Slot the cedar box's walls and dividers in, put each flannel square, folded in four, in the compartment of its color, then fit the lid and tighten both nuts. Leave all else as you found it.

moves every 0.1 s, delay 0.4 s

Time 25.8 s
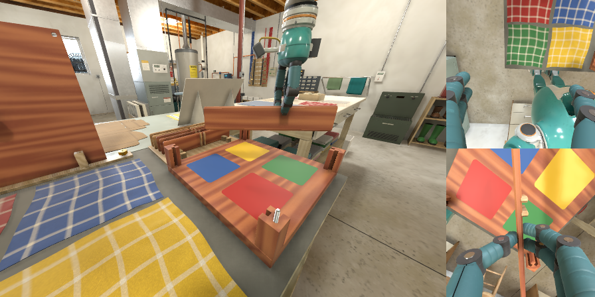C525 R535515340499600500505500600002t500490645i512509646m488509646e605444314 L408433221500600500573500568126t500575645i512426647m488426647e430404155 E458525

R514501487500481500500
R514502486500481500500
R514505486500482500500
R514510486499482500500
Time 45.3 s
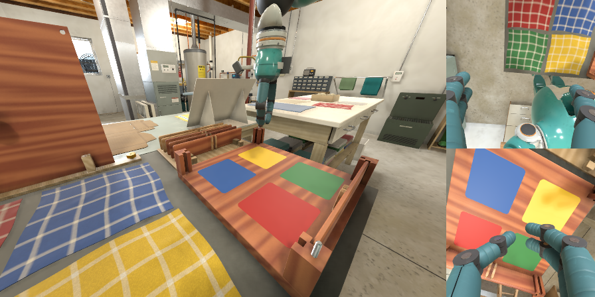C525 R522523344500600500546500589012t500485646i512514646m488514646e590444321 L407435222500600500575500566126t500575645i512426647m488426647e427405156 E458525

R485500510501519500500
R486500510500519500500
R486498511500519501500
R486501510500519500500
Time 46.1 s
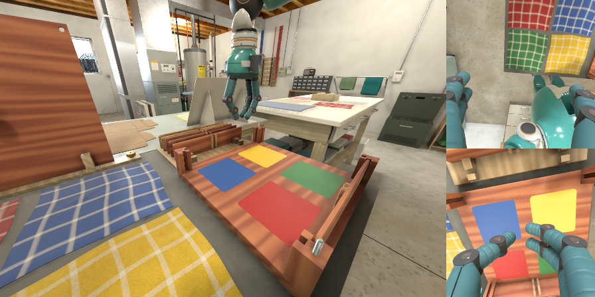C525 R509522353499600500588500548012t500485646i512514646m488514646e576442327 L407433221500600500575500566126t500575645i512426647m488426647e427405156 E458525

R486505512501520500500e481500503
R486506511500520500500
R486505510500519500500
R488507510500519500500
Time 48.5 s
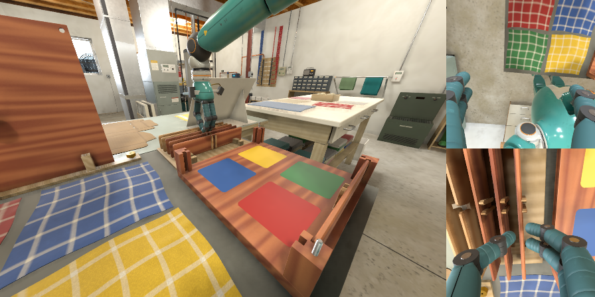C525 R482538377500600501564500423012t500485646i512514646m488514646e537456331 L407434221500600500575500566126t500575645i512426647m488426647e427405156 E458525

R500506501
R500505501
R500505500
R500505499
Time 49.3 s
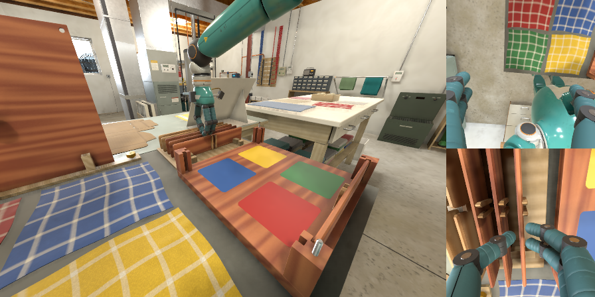C525 R482542377500600501564500423012t500485646i512514646m488514646e536458331 L407434221500600500575500566126t500575645i512426647m488426647e427405156 E458525

R500506500
R500506500
R500505500
R500505500
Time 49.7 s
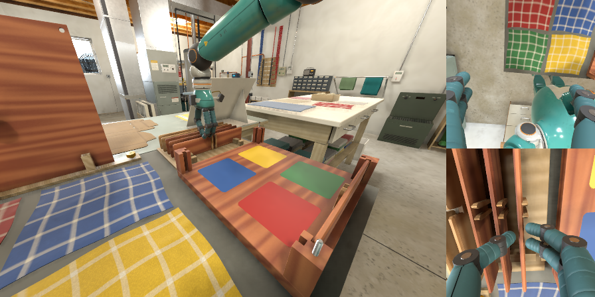C525 R482545377500600501564500423012t500485646i512514646m488514646e536460331 L407434221500600500575500566126t500575645i512426647m488426647e427405156 E458525

R500504500
R500502500
hold
hold
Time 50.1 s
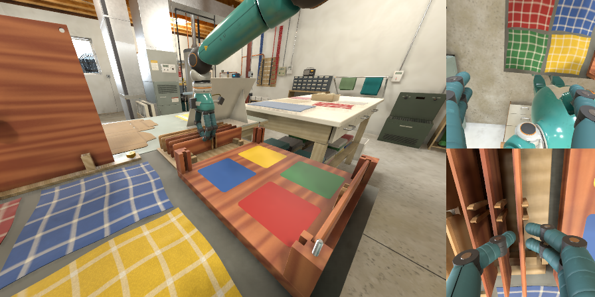C525 R482547377500600501564500423012t500485646i512514646m488514646e535461331 L407434221500600500575500566126t500575645i512426647m488426647e427405156 E458525

R500501500t500505500i500495500m500495500
R500502500
R500502500t500505500i500495500m500495500
Rt500501500i500498500m500499500
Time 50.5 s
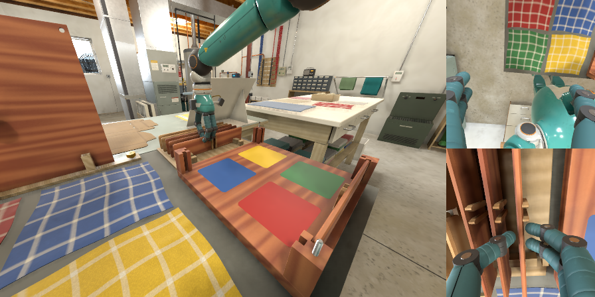C525 R482548377500600501564500423012t500485646i512514646m488514646e535462331 L407434221500600500575500566126t500575645i512426647m488426647e427405156 E458525

Rt500509496i500494497m500493497
Rt500518491i500487494m500487494
R500501500t500524486i500482491m500482491
hold
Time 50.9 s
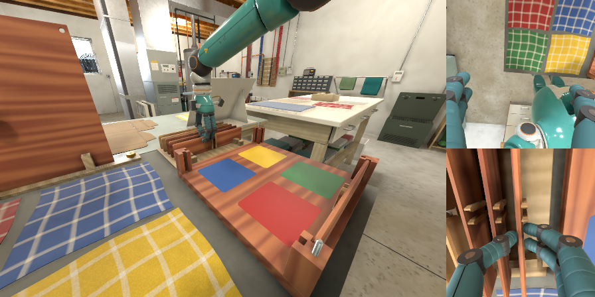C525 R482548377500600501564501423005t500488646i512511647m488511647e535462331 L407434221500600500575500566126t500575645i512426647m488426647e427405156 E458525

Rm500482491
Rt500522488
hold
hold
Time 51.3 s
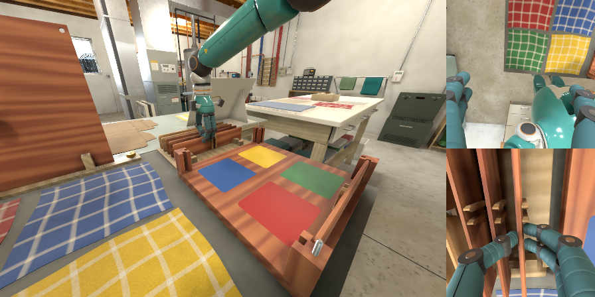C525 R482548377500600501564500423002t500491645i512510646m488510646e535462331 L407434221500600500575500566126t500575645i512426647m488426647e427405156 E458525

R500489501
R500477500
R501465500
R503459498
R504455496
R505458492499499500500
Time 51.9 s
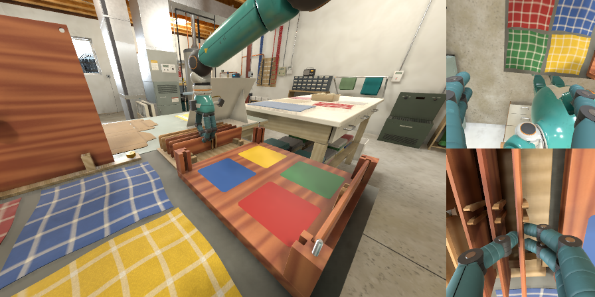C525 R482545377500600501564500423002t500491645i512510646m488510646e536459331 L407434222500600500575500566126t500575645i512426647m488426647e427405156 E458525

R505470485499492500500
R505483478500485500500
R506492474500482500500e517484497
R506495473500481500500
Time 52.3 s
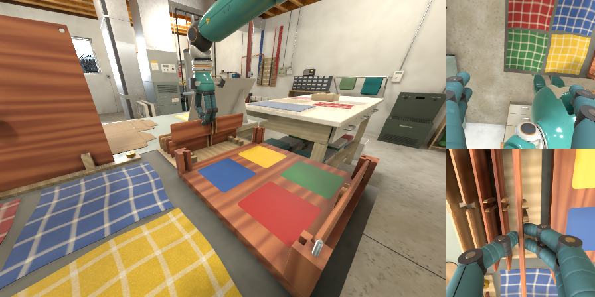C525 R483527376500600501564501423002t500491645i512510646m488510646e542449331 L407434221500600500575500566126t500575645i512426647m488426647e427405156 E458525

R506496473500481500500
R506498474499481499500
R505495474500481500500
R506495474500481500500
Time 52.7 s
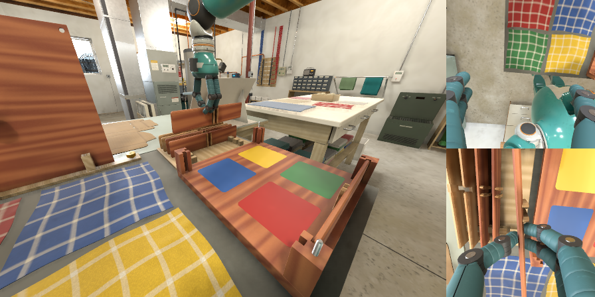C525 R486520366500600501579501439002t500491645i512510646m488510646e550441329 L407434221500600500575500566126t500575645i512426647m488426647e427404155 E458525

R506495474500481500500
R506496473499481499500
R506497472499481499500
R507498470500481500500
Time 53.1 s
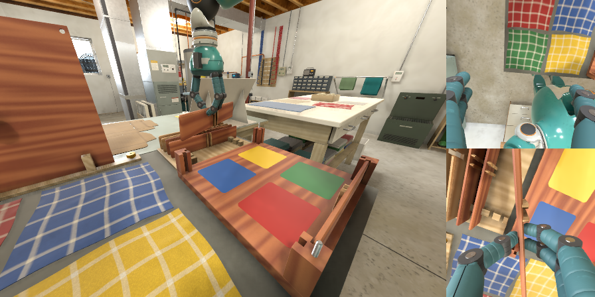C525 R488519354499600501593501464002t500491645i512510646m488510646e557439328 L407434221500600500575500566126t500575645i512426647m488426647e427405155 E458525

R508499467500481500500
R508500465499482500500
R509501465499481500500e509495497
R509501467500481500500e508495497
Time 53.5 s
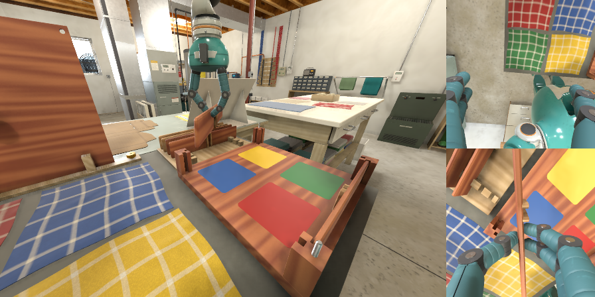C525 R491518342500600501600500493002t500491645i512510646m488510646e562437327 L407434221500600500575500566126t500575645i512426647m488426647e427405155 E458525

R509501466500481500500e506498498
R507499466500482500500e504495497
R509502465499481499500
R508503467499481500500
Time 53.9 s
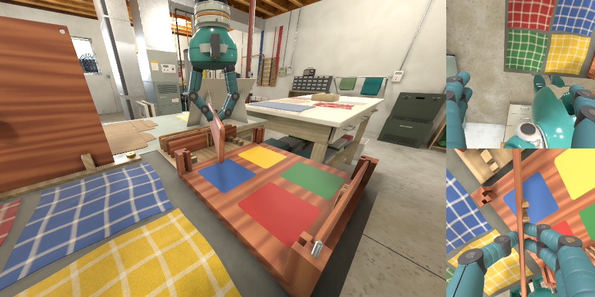C525 R495518327500600501597500523002t500491645i512510646m488510646e566436326 L407434221501600500575500566126t500575645i512426647m488426647e426406156 E458525

R509512471499485500500
R508514477500489500500
R507515483500492500500
R506514488500495500500
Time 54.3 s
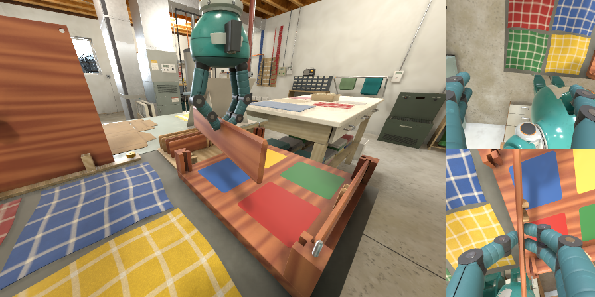C525 R500518312499600501587500550002t500491645i512510646m488510646e569435326 L409434221500600500574500567126t500575645i512426647m488426647e429405155 E458525

R504508494
hold
R500500500499500500500
hold
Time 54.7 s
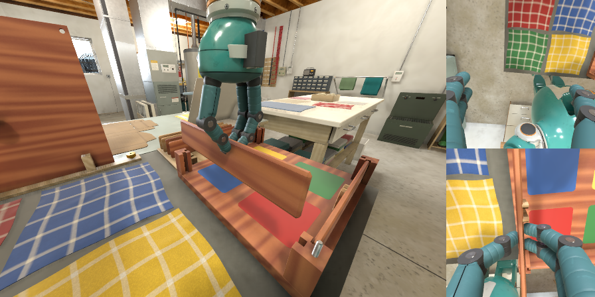C525 R503525302499600501578500563002t500491645i512510646m488510646e567437327 L409434221500600500574500567126t500575645i512426647m488426647e429405155 E458525

R500500500500500500500
hold
R500501500501500500500
R500502499
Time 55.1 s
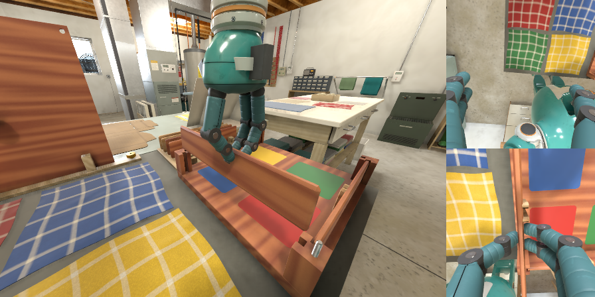C525 R503526301499600500577501563002t500491645i512510646m488510646e566437327 L407434221500600500575500566126t500575645i512426647m488426647e427405155 E458525

R501504498502500500500
R501505498502499500500
R500506499502499500500
R500505499t500521488i500481491
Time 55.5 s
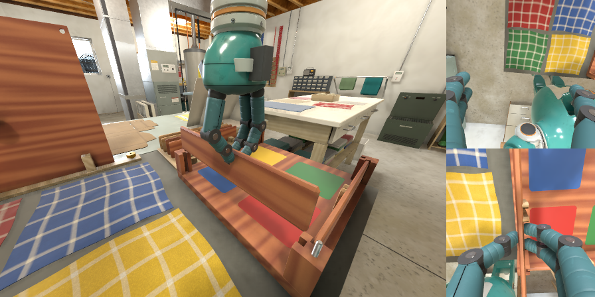C525 R503526301499600501577500563002t500491645i512510646m488510646e566437327 L407434221500600500575500566126t500575645i512426647m488426647e427405155 E458525

R501504499501500499500
R501502499501500499500
R500501499501500500500
hold
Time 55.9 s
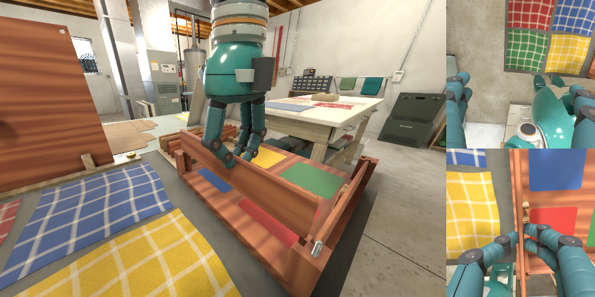C525 R503529300499600503577498564002t500491645i512510646m488510646e564438327 L407434221500600500575500566126t500575645i512426647m488426647e427405155 E458525

hold
hold
hold
R500500501
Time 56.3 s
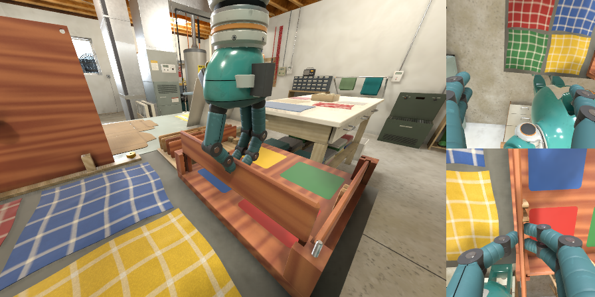C525 R503530300500600505577497564002t500491645i512510646m488510646e563438327 L407434221500600500575500566126t500575645i512426647m488426647e427405155 E458525

hold
Re498497499
R499501500
R499502500
R499501500
R501503500
R501503500
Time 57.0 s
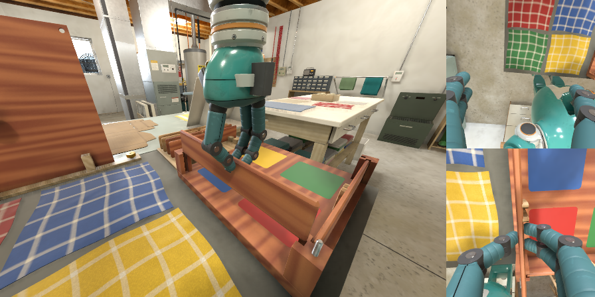C525 R503530300500600504577497564002t500491645i512510646m488510646e562437327 L407434221501600499575500566126t500575645i512426647m488426647e426405156 E458525

R500503500
R499503500
R500503500
R500503500
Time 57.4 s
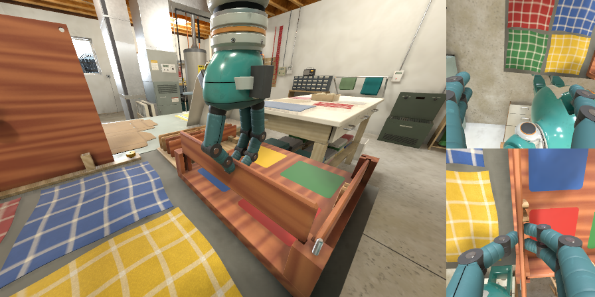C525 R503530301500600505577497564002t500491645i512510646m488510646e562437328 L407433221500600500575500566126t500575645i512426647m488426647e426405156 E458525

R500504500
R500505500
R500506500
R500505500
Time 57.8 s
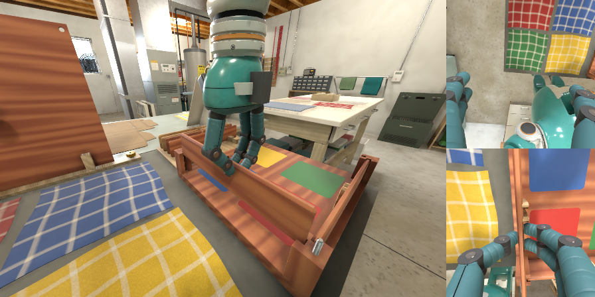C525 R503532300500600504577497564002t500491645i512510646m488510646e561438328 L407433221500600500575500566126t500575645i512426647m488426647e427405156 E458525

R500505500
R500505500
R500505499
R500505499
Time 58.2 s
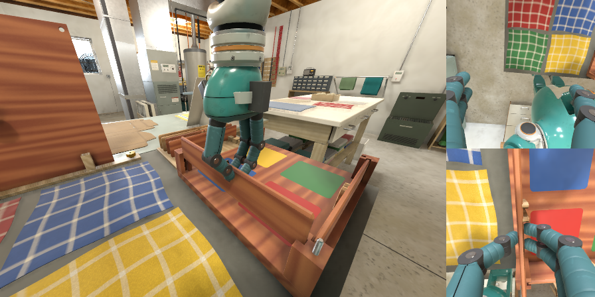C525 R503534300500600505577497564002t500491645i512510646m488510646e560439329 L407433221500600500575500566126t500575645i512426647m488426647e426405156 E458525

R500505500
R499505500
R499505500
R500505500
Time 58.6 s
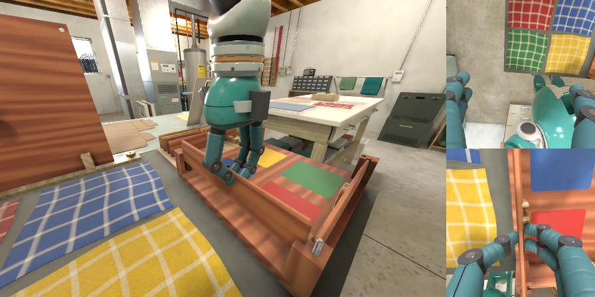C525 R503537300500600505577497564002t500491645i512510646m488510646e559441329 L407433221500600500575500566126t500575645i512426647m488426647e426405156 E458525

R500505500
R500506500
R500506500
R500505500
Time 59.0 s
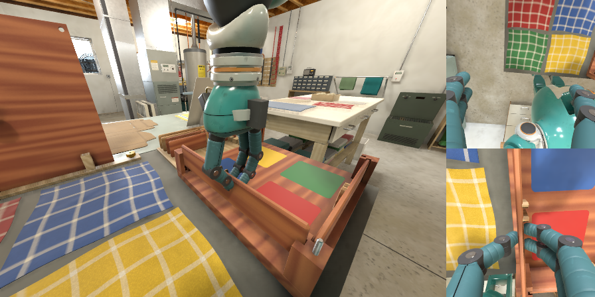C525 R503539300500600504577497564002t500491645i512510646m488510646e558442330 L407433221500600500575500566126t500575645i512426647m488426647e426405156 E458525

R500505500
R500505500
R500505500
R500504501
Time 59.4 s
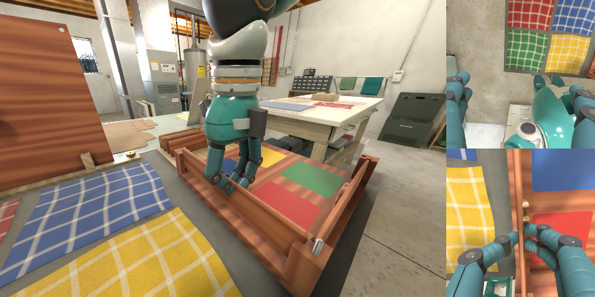C525 R503541300500600505577497564002t500491645i512510646m488510646e557444330 L407433221500600500575500566126t500575645i512426647m488426647e426405156 E458525

R500503501
R500503500
hold
R500502500
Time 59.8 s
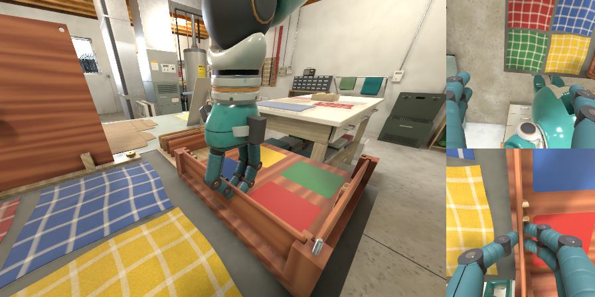C525 R503544301500600505577497564002t500491645i512510646m488510646e556445331 L407433221500600500575500566126t500575645i512426647m488426647e426405156 E458525

R500502500
R500500500
hold
hold
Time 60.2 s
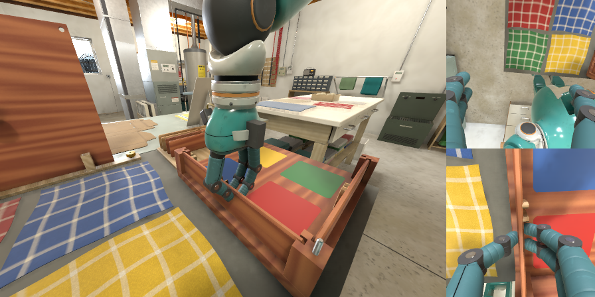C525 R503545301500600504577497564002t500491645i512510646m488510646e556446331 L407433221500600500575500566126t500575645i512426647m488426647e427405156 E458525

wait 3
Rt500520490
R500500499t500510496i500491496m500491497
Rt500499500i500500501m500500501
Rt500499500i500502500m500502500
Rt500498499i500503499m500503499
Rt500497499i500503499m500503499
Rt500492500i500507500m500507500
hold
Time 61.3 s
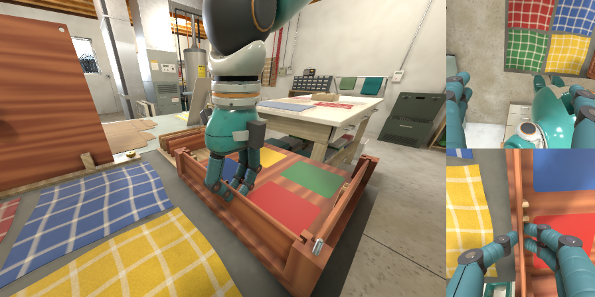C525 R503544300500600505577497564005t500489645i512511647m488511647e556446331 L407433221500600500575500566126t500575645i512426647m488426647e427405156 E458525

hold
hold
hold
hold
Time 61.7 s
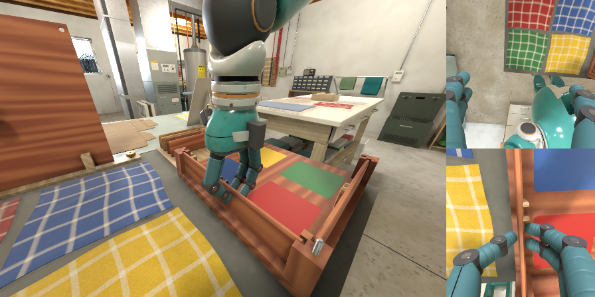C525 R503545300500600505577497564016t500483645i512516646m488516646e556446331 L407433221500600500575500566126t500575645i512426647m488426647e427405156 E458525

hold
R501497500
R501492500
R500486500
R501481500
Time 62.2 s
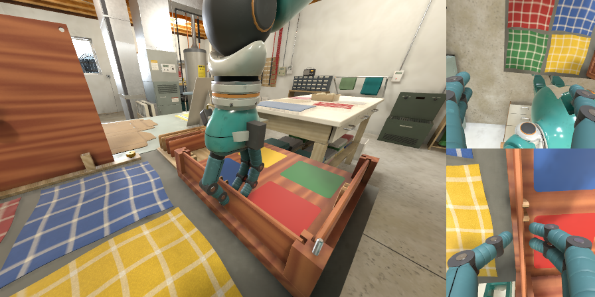C525 R503545300500600505577497564022t500480645i512519646m488519646e556446331 L407433221500600500575500566126t500575645i512426647m488426647e426405156 E458525

R501484500
hold
hold
hold
